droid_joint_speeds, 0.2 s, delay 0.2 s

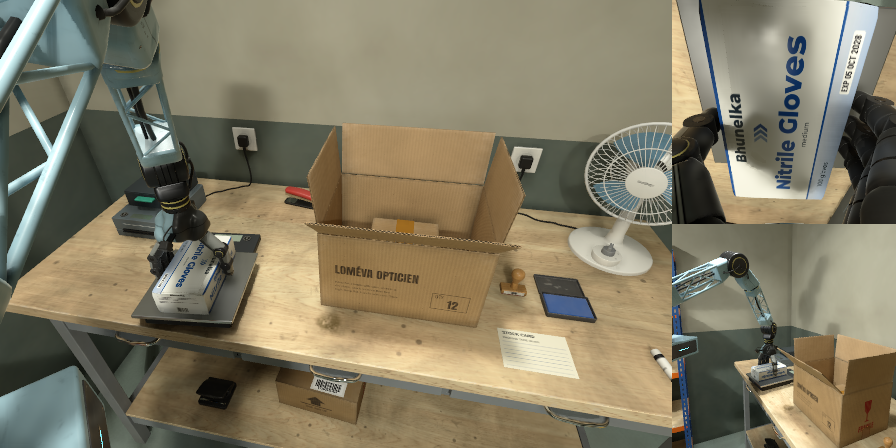R joints -55 57 16 91 -23 35 -59, 358 661 1000, 0 0 -100, -79 61 0, 133, tips 0 -79 176, 30 77 178, 0 77 178, -30 78 178. Torso joints 755. Camera 273 -101 1624, 44 68 -59, 83 -55 -1

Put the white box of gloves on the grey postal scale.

[0.05, -0.22, 0.08, 0.07, 0.05, 0.16, -0.03, 0.00, 0.000, -0.011, 0.002, 0.000, 0.028, 0.002, 0.000, 0.013, 0.007, 0.000, 0.024, 0.002, 0.000]
